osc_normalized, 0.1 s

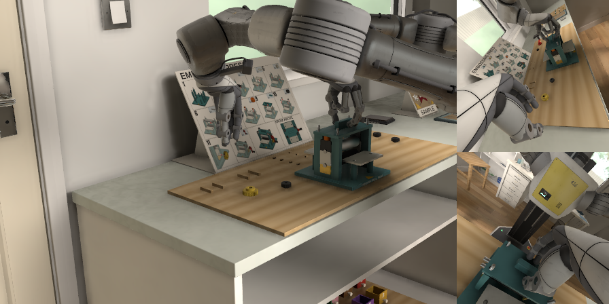R 555 9 917, -3 0 -100, -100 3 3, 32, tips 15 26 134, 26 75 136, 7 74 135, -11 43 71. L 568 402 957, 0 0 -100, -50 87 0, 29, tips 15 -28 134, 25 -74 135, 7 -74 135, -12 -74 131. Base. Camera -283 1229 1281, 69 -67 -29, -70 -71 -3

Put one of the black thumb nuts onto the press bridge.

[-0.004, -0.002, 0.028, 0.000, 0.000, 0.000, 0.38, 0.000, 0.000, 0.000, 0.000, 0.000, 0.000, 0.000, 0.000, 0.000, 0.000, 0.000, 0.000, 0.000, 0.000, 0.000, 0.000, 0.000, 0.000, 0.43, 0.000, 0.000, 0.000, 0.000, 0.000, 0.000, 0.000, 0.000, 0.000, 0.000, 0.000, 0.000, 0.000, 0.000, 0.000]
